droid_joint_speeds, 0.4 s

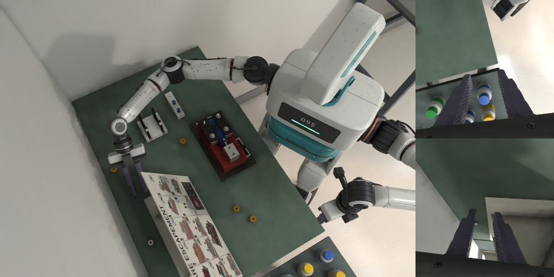R joints 61 68 -59 67 121 -65 115, 583 -412 879, 45 57 -69, -79 62 1, 30. L joints 134 51 -111 122 -60 88 120, 348 202 1008, 1 0 -100, -81 59 -1, 45. Torso joints 297. Base. Camera 751 14 2118, -35 -24 -91, -54 84 -1

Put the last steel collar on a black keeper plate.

[0.06, -0.34, 0.06, -0.44, 0.03, -0.04, -0.20, 0.77, 0.00, 0.00, 0.00, 0.00, 0.00, 0.00, 0.00, 0.65, 0.000, 0.000, 0.000, 0.000]
